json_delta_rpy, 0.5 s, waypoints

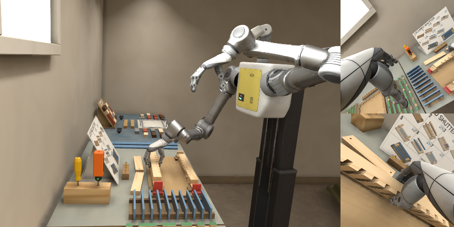R 598 -87 899, 0 0 -100, 99 -16 0, 34, tips 14 25 134, 25 74 135, 7 75 135, -11 75 131. L 498 324 1365, 0 0 -100, -98 21 0, 104, tips 9 10 133, 25 -112 135, 6 -113 135, -11 -113 131. Base. Camera 977 1387 1475, -29 -94 -18, -96 28 6

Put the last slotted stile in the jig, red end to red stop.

{"right": {"position": {"x": 1.0, "y": -1.9, "z": -6.6}, "rotation": {"roll": 0.8, "pitch": -0.2, "yaw": 0.2}, "grip": 0.18, "thumb": {"thumb_x": 3.0, "thumb_y": 41.0, "thumb_z": -16.0}, "index": {"index_x": -2.5, "index_y": -24.3, "index_z": -8.1}, "middle": {"middle_x": -0.2, "middle_y": -13.4, "middle_z": -5.1}, "ring": {"ring_x": -0.6, "ring_y": -6.5, "ring_z": -1.9}}, "left": {"position": {"x": -0.1, "y": 0.1, "z": 0.1}, "rotation": {"roll": 0.1, "pitch": 0.0, "yaw": 0.0}}, "base": {"forward": 0.0, "left": 0.1, "turn_left": 0.0}}
